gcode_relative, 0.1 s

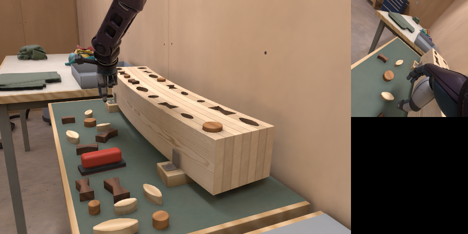R 391 -91 876, 1 0 -100, 53 85 1, 50, tips 12 8 104, 20 70 105, 5 70 105, -8 34 55, -18 33 50. Base. Camera -178 -921 1126, 70 64 -31, 68 -73 1

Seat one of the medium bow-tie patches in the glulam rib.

G91 G1 X-2.1 Y0.4 Z-15.3 A-0.2 B0.1 C3.1 S49.9
